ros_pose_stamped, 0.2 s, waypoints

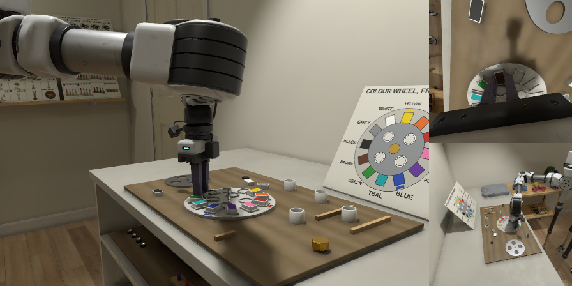R 626 73 40, 0 0 -100, 83 56 0, 18. Base. Camera 285 -664 273, 45 88 -15, 89 -46 -3
pose: {position: {x: 0.6255, y: 0.0734, z: 0.0398}, orientation: {x: 0.470, y: 0.883, z: 0.000, w: 0.002}}
gripper: {position: 0.0180}
base: {forward: 0.0000, left: 0.0000, turn_left: 0.000}

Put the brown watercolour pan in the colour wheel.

pose: {position: {x: 0.6255, y: 0.0735, z: 0.0388}, orientation: {x: 0.471, y: 0.882, z: -0.001, w: 0.002}}
gripper: {position: 0.0330}
base: {forward: -0.0002, left: 0.0000, turn_left: 0.000}
